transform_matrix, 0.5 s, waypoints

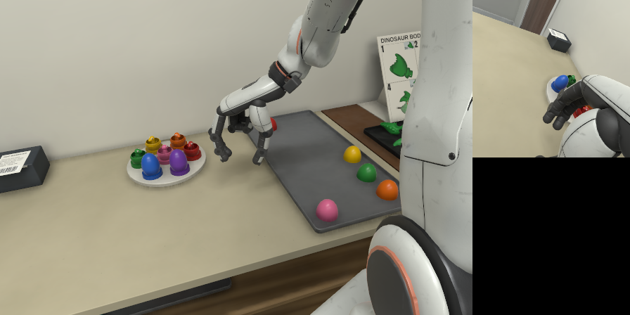R 542 -134 131, -2 9 -100, 82 57 4, 55, tips 21 28 177, 34 104 178, 9 105 178, -14 57 94, -31 56 85. Base. Camera 42 215 521, 70 -47 -55, -59 -81 -6
matrix: -0.571 0.821 -0.021 0.542 0.816 0.570 0.092 -0.134 0.087 0.036 -0.996 0.131; gripper: 0.055; thumb: 0.021 0.028 0.177; index: 0.034 0.104 0.178; middle: 0.009 0.105 0.178; ring: -0.014 0.057 0.094; little: -0.031 0.056 0.085
base: 0.000 0.000 0.000

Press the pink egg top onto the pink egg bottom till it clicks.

matrix: -0.563 0.822 -0.082 0.378 0.813 0.569 0.121 -0.235 0.146 0.002 -0.989 0.113; gripper: 0.056; thumb: 0.021 0.027 0.177; ring: -0.014 0.057 0.093; little: -0.031 0.056 0.084
